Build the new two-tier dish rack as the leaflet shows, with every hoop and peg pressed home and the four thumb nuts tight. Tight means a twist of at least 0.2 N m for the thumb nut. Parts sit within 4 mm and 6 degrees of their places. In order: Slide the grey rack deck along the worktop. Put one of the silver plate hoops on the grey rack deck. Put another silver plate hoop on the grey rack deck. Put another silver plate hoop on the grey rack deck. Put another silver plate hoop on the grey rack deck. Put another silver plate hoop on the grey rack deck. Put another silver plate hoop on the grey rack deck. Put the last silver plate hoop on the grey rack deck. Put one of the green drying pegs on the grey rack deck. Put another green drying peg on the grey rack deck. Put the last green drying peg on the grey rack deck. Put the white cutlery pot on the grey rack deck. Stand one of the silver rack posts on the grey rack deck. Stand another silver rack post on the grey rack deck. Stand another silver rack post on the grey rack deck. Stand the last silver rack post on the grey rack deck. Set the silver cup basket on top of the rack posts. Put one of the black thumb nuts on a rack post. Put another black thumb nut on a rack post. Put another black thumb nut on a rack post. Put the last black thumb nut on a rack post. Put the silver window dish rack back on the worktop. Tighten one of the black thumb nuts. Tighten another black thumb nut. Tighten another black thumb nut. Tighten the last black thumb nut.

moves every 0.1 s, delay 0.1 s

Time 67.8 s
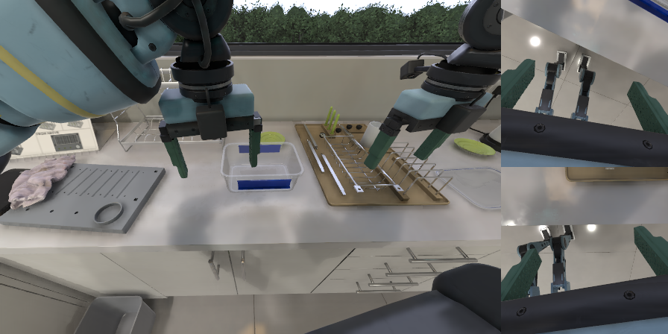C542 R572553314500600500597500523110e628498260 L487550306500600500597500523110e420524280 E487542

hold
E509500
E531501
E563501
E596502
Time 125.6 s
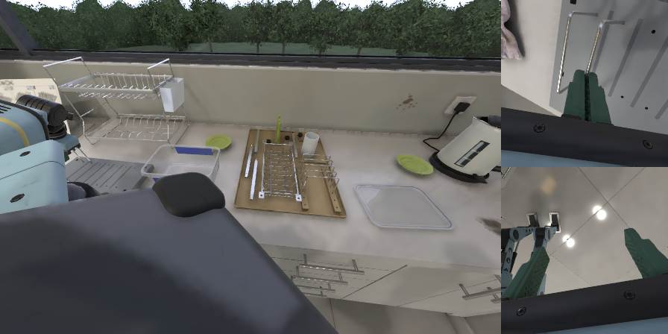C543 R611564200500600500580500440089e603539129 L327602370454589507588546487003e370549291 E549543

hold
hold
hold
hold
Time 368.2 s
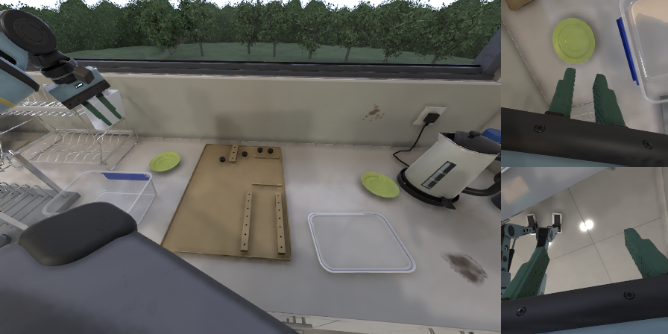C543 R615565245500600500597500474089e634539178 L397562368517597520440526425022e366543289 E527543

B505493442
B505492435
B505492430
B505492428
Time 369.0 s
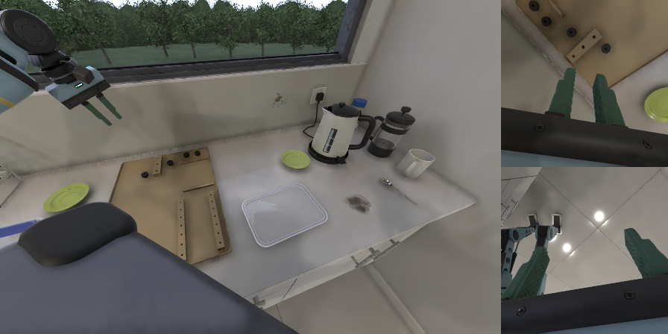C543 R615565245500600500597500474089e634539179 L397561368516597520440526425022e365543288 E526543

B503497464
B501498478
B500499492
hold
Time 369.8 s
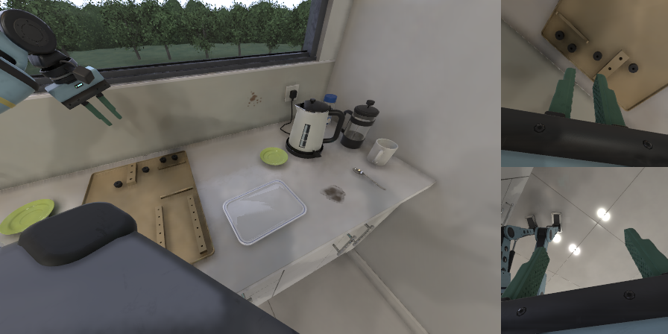C543 R615565245500600500597500474089e634539176 L397561368516597520440526425022e367543291 E526543

L501502501500500500516
L505513508498500501500
L509527516497501503500
L513539525496501504500
L515546530494501505500
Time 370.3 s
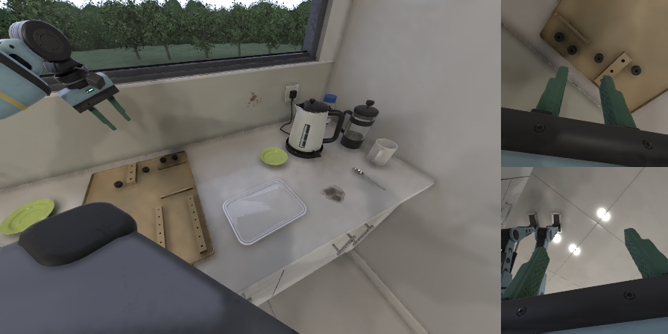C543 R615565245500600500597500474089e634539176 L400568371514597518439523424038e369542294 E526543

L515551532494501506500
L515553532494501506500
L516553531494501505500e535503535
L517551529495501505500
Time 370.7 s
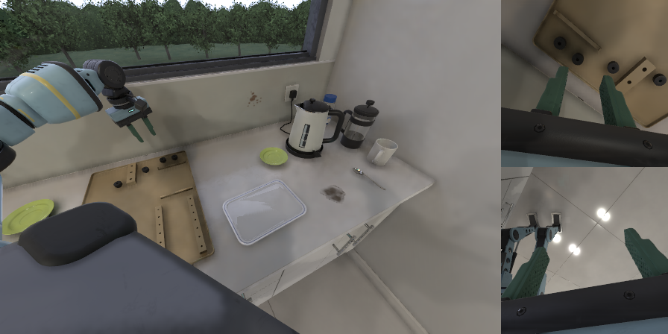C543 R615565245500600500597500474089e634539176 L406589385506599508436510424038e380542307 E526543

L514540525496501504500
L511529518497501503500
L506514510499500502500
hold
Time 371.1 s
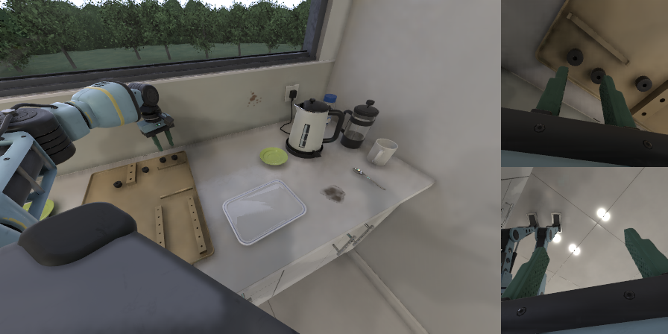C543 R615565245500600500597500474089e634539176 L412608395501600500434501425038e396546320 E526543

hold
hold
hold
hold
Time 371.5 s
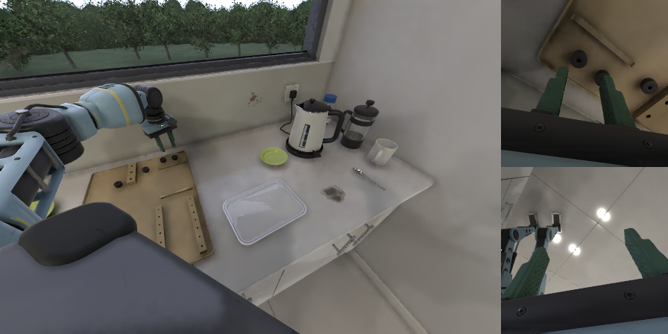C543 R615565245500600500597500474089e634539176 L413609396500600500435500424038e398546321 E526543

L499500500
hold
L499501501
hold
hold
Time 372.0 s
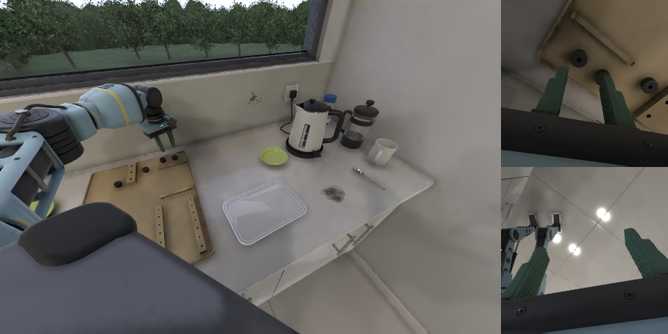C543 R615565245500600500597500474089e634539176 L412609396500600500435500424038e398546321 E526543

hold
L502510501
L504521502
L505526503
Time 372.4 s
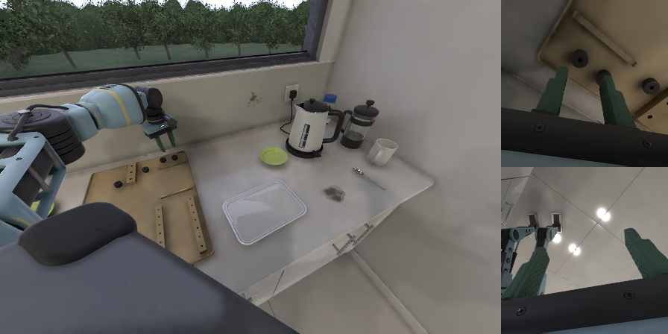C543 R615565245500600500597500474089e634539176 L413610397500600500435500424038e398547322 E526543

L505525503
L503521502
L501516500
L500509500
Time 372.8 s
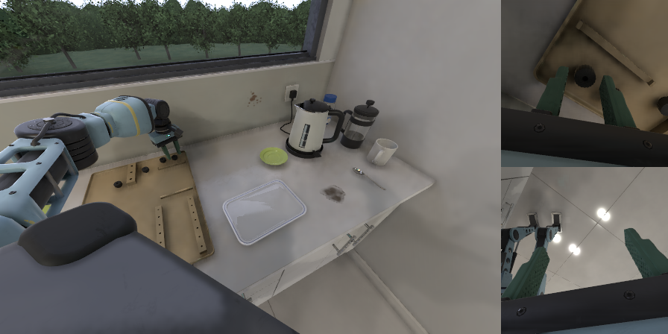C543 R615565245500600500597500474089e634539176 L414622398500600500435500424038e402553323 E526543

L500503500
hold
L500500500500500500462
hold
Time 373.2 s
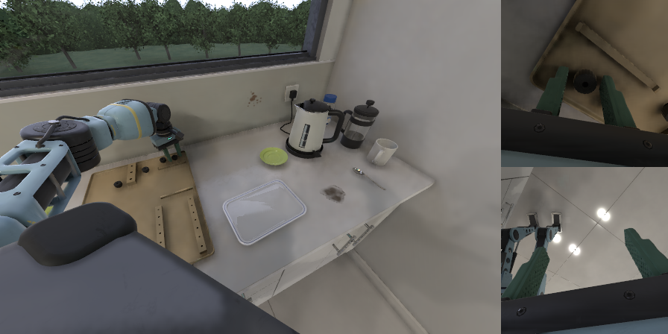C543 R615565245500600500597500474089e634539176 L414624398500600500435500424038e402553323 E526543

hold
hold
hold
hold
L500489500
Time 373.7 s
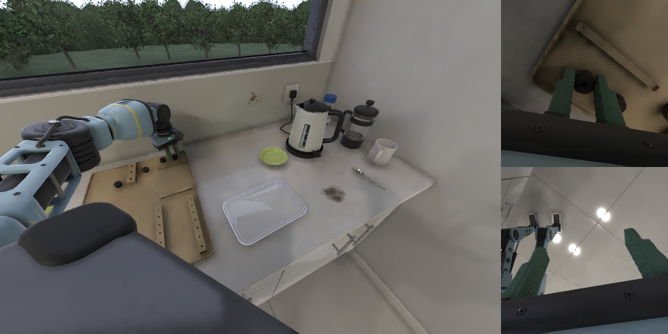C543 R615565245500600500597500474089e634539176 L414624398500600500435500424023e402553323 E526543

L501477498
L502465491e484481493
L503458483e476477486
L504453474
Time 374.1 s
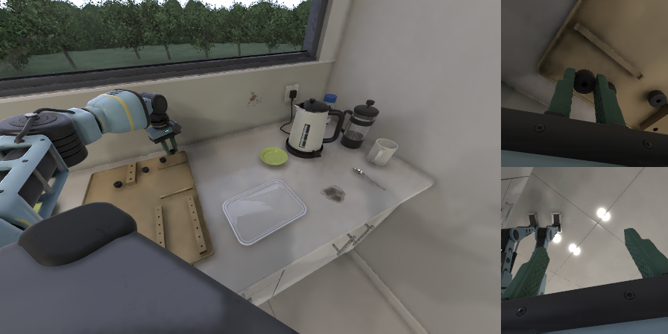C543 R615565245500600500597500474089e634539176 L415609394500600501435501424023e395546320 E526543

L505452466
L505452463
L504453463
L504453463
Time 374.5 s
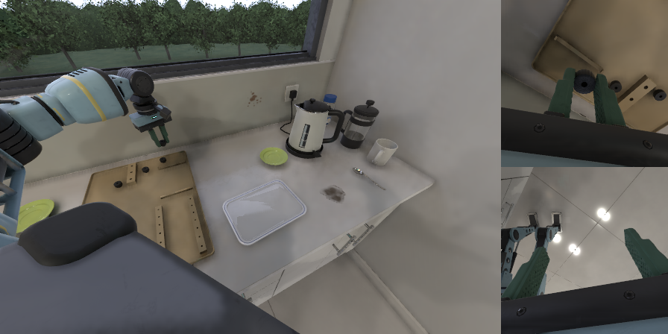C543 R615565245500600500597500474089e634539176 L417591381500600501435501424023e385541312 E526543

L505452463
L506451464
L506454467
L504463474
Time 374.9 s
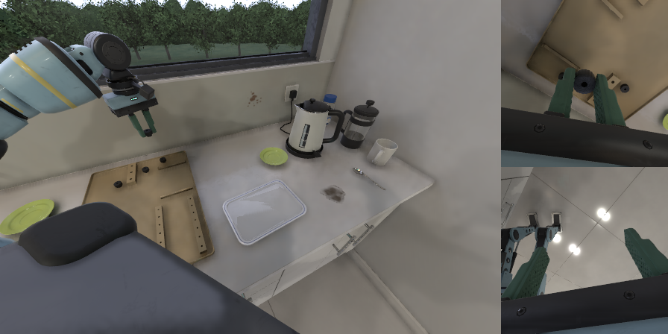C543 R615565245500600500597500474089e634539176 L419569365500600501435501424023e378539305 E526543

L503473481
L502486490
hold
hold
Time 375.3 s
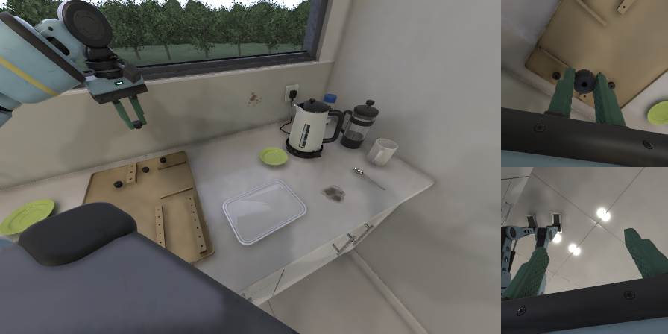C543 R615565245500600500597500474089e634539176 L421560358500600500435500424023e377537303 E526543

hold
B500501501
B496504508
B489511521
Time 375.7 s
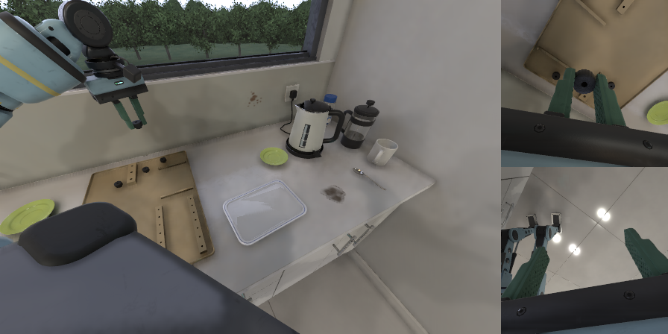C543 R615565245500600500597500474089e634539176 L420560358500600500435500424023e377537304 E526543

B481519534
B475525545
B471528553
B470529556
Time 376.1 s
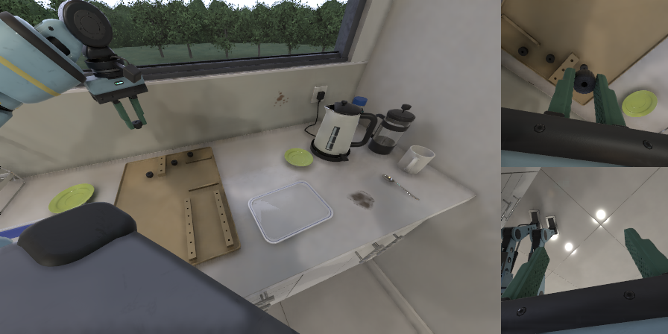C543 R615565245500600500597500474089e636539174 L420560358500600500435500424023e381537306 E526543

B471528554
B474525548
B479520539
B486514526
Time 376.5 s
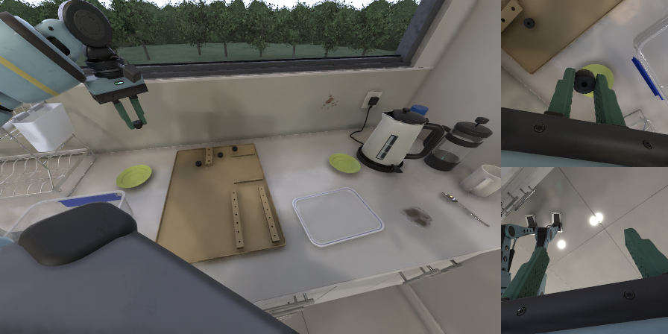C543 R615565245500600500597500474089e636539175 L421560358500600500435500424023e380537306 E527543

B494507512
B498504506
B497507512
B493515523
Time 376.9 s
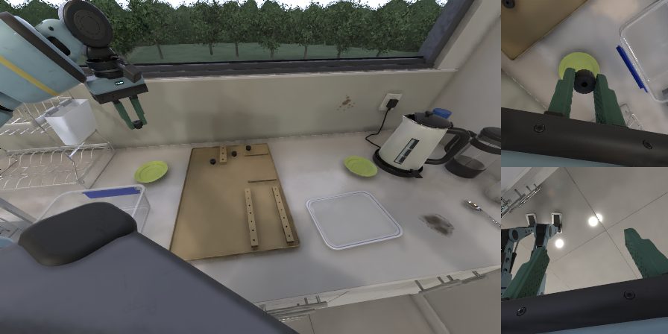C543 R615565245500600500597500474089e633539176 L421560358500600500435500424023e377537304 E526543

B489523532
B486528539
B484531544
B483532546
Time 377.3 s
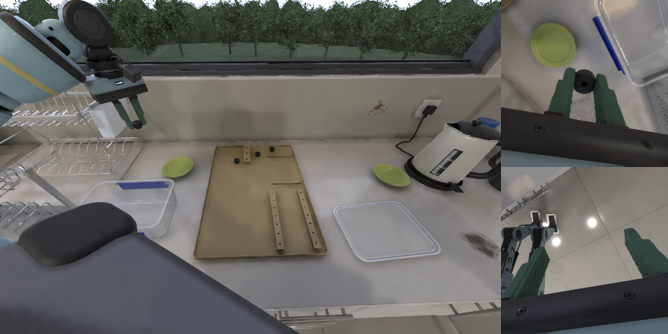C543 R615565245500600500597500474089e636539173 L421560358500600500435500424023e381537305 E526543

B483531545
B485529542
B487525537
B490520530
